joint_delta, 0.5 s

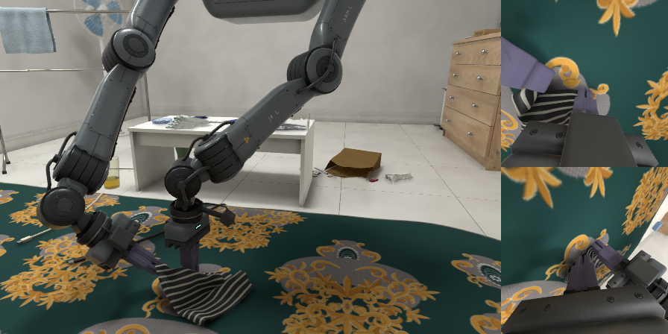R joints 39 -3 40 11 0 -80 -95, 448 -121 194, -35 62 -70, -84 12 53, 2. L joints 24 -11 -50 39 -25 -60 -28, 394 -69 161, 0 -1 -100, -99 15 0, 2. Torso joints 9. Base. Camera 977 233 584, -92 -26 -29, -27 96 -1

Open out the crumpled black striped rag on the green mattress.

R375420387808318478797499 L506555531588416462478498 B500500500
